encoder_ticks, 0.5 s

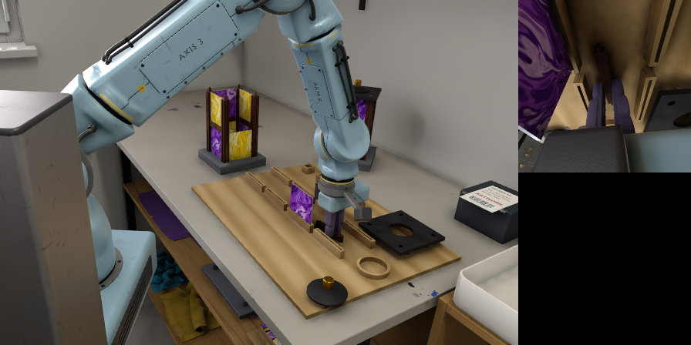R joints 68 47 7 109 -21 29 -96, 283 -437 27, 0 -1 -100, 61 -80 1, 9. Torso joints 593. Base. Camera -494 -298 504, 91 1 -42, 3 -100 3
2825,2577,2133,3290,1813,2375,960,9,593,0,0,2048

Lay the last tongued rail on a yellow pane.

2833,2520,2149,3291,1809,2441,940,0,593,0,0,2048
